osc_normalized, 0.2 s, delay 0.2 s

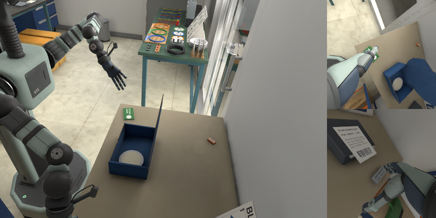R 567 -555 917, -1 17 -98, 25 -95 -17, 81, tips 13 -21 98, 18 99 98, 3 100 99, -11 100 96. L 481 115 1050, 66 -71 -24, -17 -45 88, 25, tips 46 -87 62, 23 -120 81, 4 -129 86, -15 -122 82. Base. Camera 813 -763 1628, -9 78 -62, 98 18 9

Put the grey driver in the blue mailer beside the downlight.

[-0.011, -0.115, -0.028, -0.057, -0.005, -0.021, -1.00, 0.000, 0.000, 0.000, 0.000, 0.000, 0.000, 0.000, 0.000, 0.000, 0.000, 0.000, 0.000, 0.000, -0.002, 0.000, 0.000, 0.000, 0.000, 0.38, 0.000, 0.000, 0.000, 0.000, 0.000, 0.000, 0.000, 0.000, 0.000, 0.000, 0.000, 0.000, 0.000, 0.000, 0.000]
